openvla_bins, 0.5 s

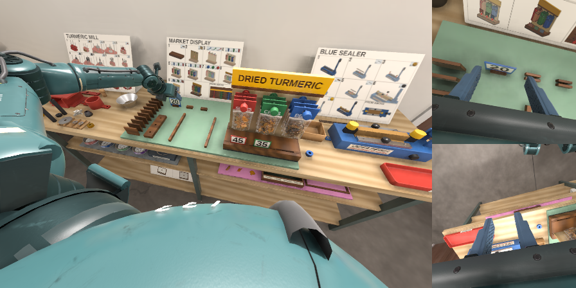R 451 39 159, 0 65 76, -97 -19 16, 34. L -219 -233 720, 14 3 99, 98 17 -14, 72. Base. Head 25 49. Camera 477, 0 -65 -76

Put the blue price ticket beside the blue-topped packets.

128 128 128 128 128 128 78 124 124 133 128 128 128 167 128 128 128 128 128
